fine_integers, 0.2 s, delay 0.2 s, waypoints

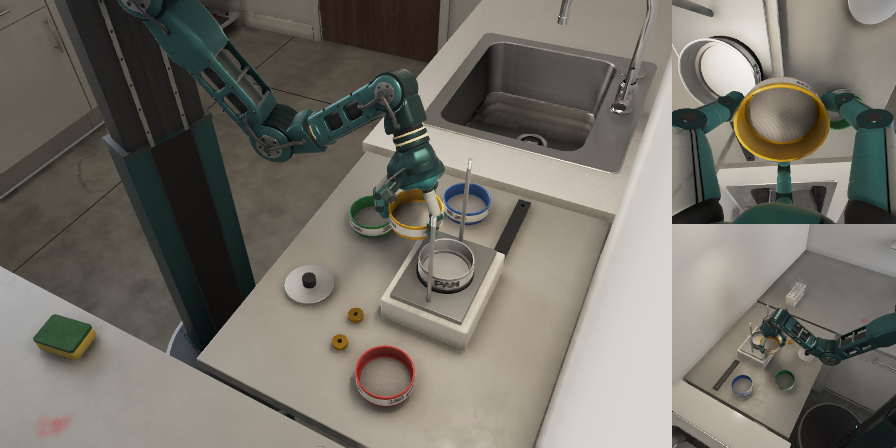R 510 203 156, -1 5 -100, -96 28 3, 97, tips 0 -59 153, 48 28 152, -48 28 152. Base. Camera 1045 -403 932, -56 43 -71, 66 75 -7
51014,20258,15593,-18662,25029,762,9667,0,-5938,15277,4793,2767,15242,-4778,2759,15248,0,0,0

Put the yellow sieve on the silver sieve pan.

58321,16436,15593,-16804,26286,1185,8173,0,-4904,15253,3508,2034,15128,-3471,2012,15129,83,0,0
